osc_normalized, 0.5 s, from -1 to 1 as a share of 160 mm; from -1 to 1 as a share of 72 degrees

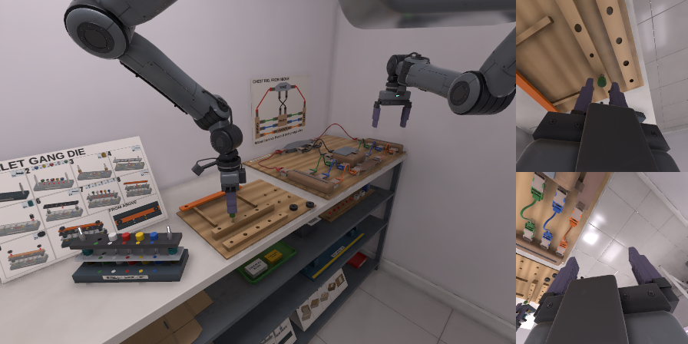R 590 -188 258, 0 0 -100, 0 -100 0, 94. L 237 375 95, 0 0 -100, -98 -19 0, 32. Base. Camera -407 239 490, 91 8 -40, 8 -100 -2

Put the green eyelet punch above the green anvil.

[0.000, 0.000, 0.000, 0.000, 0.000, 0.000, -1.00, -0.004, -0.002, -0.131, 0.000, 0.000, 0.000, 0.31, 0.000, 0.000, 0.000]
